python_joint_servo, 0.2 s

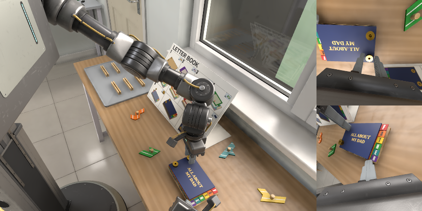R joints 55 30 -91 66 -34 17 -115, 543 -133 22, 6 69 -72, 83 -43 -35, 0. L joints 54 -6 -48 36 -76 -55 126, 564 33 46, 0 0 -100, -27 96 0, 29. Torso joints 835. Base. Camera 454 -448 730, -1 75 -67, 100 1 0
right.servo_j([0.954, 0.528, -1.595, 1.154, -0.594, 0.297, -2.004])
right.gripper.move(0.000)
left.servo_j([0.935, -0.105, -0.835, 0.630, -1.332, -0.962, 2.195])
left.gripper.move(0.029)
torso.move(0.835)
base.move(0.000, 0.000, 0.000)

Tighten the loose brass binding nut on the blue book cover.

right.servo_j([0.954, 0.527, -1.596, 1.152, -0.594, 0.298, -2.004])
left.servo_j([0.957, -0.094, -0.930, 0.644, -1.336, -0.877, 1.860])
left.gripper.move(0.009)
